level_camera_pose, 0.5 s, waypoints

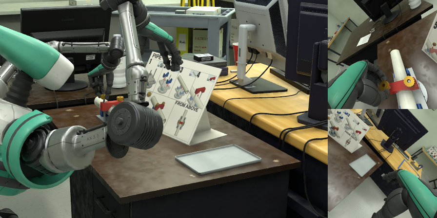R -27 315 1404, 0 100 0, 77 0 64, 96, tips 15 -12 123, 21 106 124, 4 106 125, -13 107 122, -28 104 102. L -220 540 1958, 0 100 0, 67 0 -74, 17, tips 16 -31 124, 24 -64 125, 6 -63 125, -10 -43 55, -22 -42 51. Base. Camera 700, 0 29 96, 100 0 0
R493579601500600500577500564096t500500500i500500500m500500500r500500500l500500500 L445635740500600500567500426017t500500500i500500500m500500500r500500500l500500500 B500500500

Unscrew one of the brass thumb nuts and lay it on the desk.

L440635724500600500545500411003t502481493i498510497m500510496l500500501
